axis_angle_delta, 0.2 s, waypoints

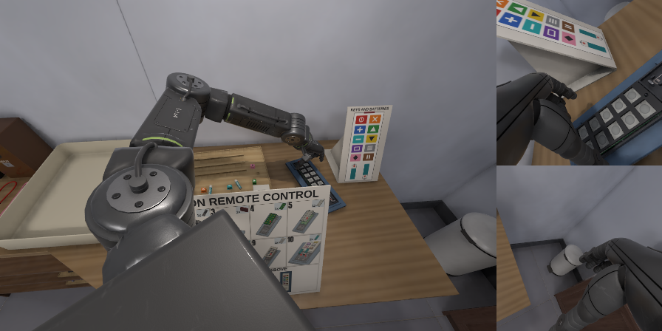R 505 -161 380, 0 0 -100, 100 0 0, 81, tips 13 -10 103, 18 89 104, 3 89 105, -11 90 102, -24 88 86. L 558 298 68, 0 0 -100, -96 27 0, 60, tips 12 10 103, 13 -89 104, 5 -37 63, -8 -34 56, -18 -32 50. Base. Head 53 49. Camera 101 62 599, 39 52 -76, 80 -61 0

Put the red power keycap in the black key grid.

right position: 0.0 0.0 0.0
left position: -1.3 0.4 0.1; rotation: -0.04 0.11 -0.99 0.3; gripper: 4.4; thumb: 0.0 -1.4 0.1; index: -0.1 1.0 0.1; middle: 0.0 0.0 0.0; ring: 0.0 0.0 0.0; little: 0.0 0.0 0.0
base: 0.0 0.0 0.0
